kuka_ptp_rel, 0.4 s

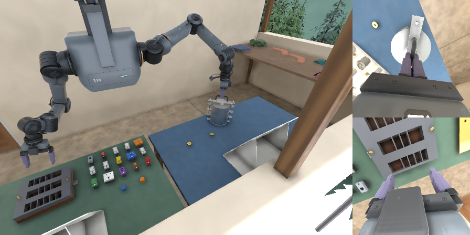R joints -33 16 13 139 51 -103 -51, 249 -427 150, 17 -18 -97, -1 -98 18, 94. L joints 54 124 -89 104 -56 11 130, 116 685 216, 0 0 -100, -82 57 0, 9. Torso joints 508. Base. Camera 1008 37 835, -76 26 -60, 34 94 -3

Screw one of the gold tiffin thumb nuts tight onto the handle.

L: GRIP(25.8)
